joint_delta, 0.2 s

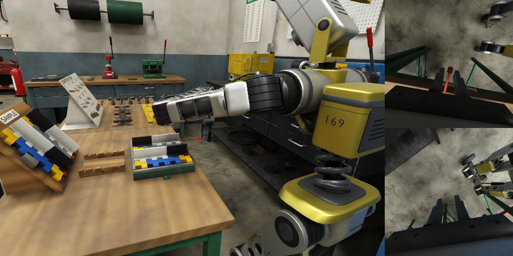R joints 85 64 -72 138 -81 101 9, 291 -215 153, 0 0 -100, -91 41 0, 28. L joints 68 39 -73 101 74 -96 -39, 442 159 41, 0 0 -100, -99 13 0, 23. Torso joints 409. Base. Camera -355 612 412, 85 -41 -34, -43 -90 2

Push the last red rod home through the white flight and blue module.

R500500500500501500500500 L502468496496495495527500 B500500500
